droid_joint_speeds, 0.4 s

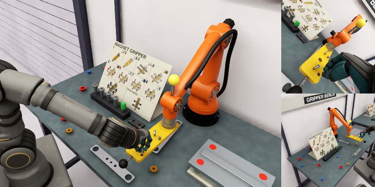R joints 8 0 -35 119 49 47 -89, 412 -175 178, 9 0 -100, 96 27 9, 2, tips 13 33 104, 17 47 105, 3 49 105. Torso joints 553. Base. Camera 146 -597 782, 42 68 -60, 86 -52 1

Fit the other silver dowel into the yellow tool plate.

[-0.01, 0.01, 0.01, 0.01, -0.01, -0.03, 0.02, 1.00, 0.000, 0.000, 0.000, 0.000, 0.000, 0.000, 0.000, 0.000, 0.000, 0.000, 0.000, 0.000, 0.000]
